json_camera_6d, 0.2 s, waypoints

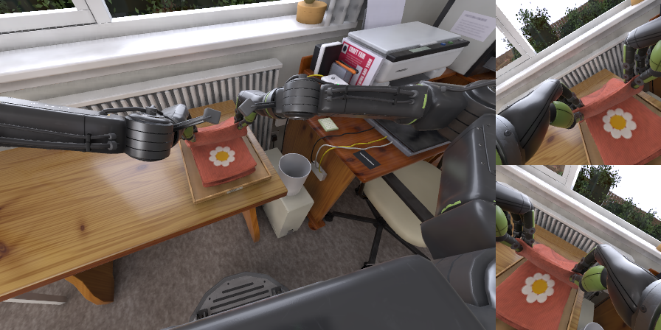R -21 -121 547, -33 45 83, -42 -86 30, 1, tips 19 39 125, 22 55 127, 5 56 125, -13 47 122, -28 49 109. L -147 -83 517, 12 31 94, 28 90 -33, 2, tips 9 -37 124, 21 -53 126, 1 -55 127, -13 -48 121, -28 -49 109. Base. Head -14 52. Camera 509, 0 -62 -78
{"right": {"position": [-0.021, -0.121, 0.547], "rotation": [-0.845, 0.246, -0.475, -0.419, -0.856, 0.301], "gripper": 0.001, "thumb": [0.019, 0.039, 0.125], "index": [0.022, 0.055, 0.127], "middle": [0.005, 0.056, 0.125], "ring": [-0.013, 0.047, 0.122], "little": [-0.028, 0.049, 0.109]}, "left": {"position": [-0.147, -0.083, 0.517], "rotation": [0.951, -0.308, -0.021, 0.284, 0.901, -0.329], "gripper": 0.002, "thumb": [0.009, -0.037, 0.124], "index": [0.021, -0.053, 0.126], "middle": [0.001, -0.055, 0.127], "ring": [-0.013, -0.048, 0.121], "little": [-0.028, -0.049, 0.109]}, "base": [0.000, 0.000, 0.000], "head": [-0.248, 0.900]}

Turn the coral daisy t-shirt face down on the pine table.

{"right": {"position": [-0.017, -0.104, 0.551], "rotation": [-0.843, 0.249, -0.477, -0.416, -0.864, 0.284], "gripper": 0.000, "thumb": [0.022, 0.082, 0.100], "index": [0.018, 0.025, 0.112], "middle": [0.005, 0.046, 0.120], "ring": [-0.013, 0.046, 0.122], "little": [-0.028, 0.049, 0.109]}, "left": {"position": [-0.142, -0.067, 0.520], "rotation": [0.951, -0.307, -0.028, 0.284, 0.909, -0.306], "gripper": 0.000, "thumb": [0.021, -0.081, 0.099], "index": [0.019, -0.026, 0.113], "middle": [0.005, -0.038, 0.119], "ring": [-0.013, -0.047, 0.121], "little": [-0.028, -0.049, 0.109]}, "base": [0.000, 0.000, 0.000], "head": [-0.249, 0.900]}
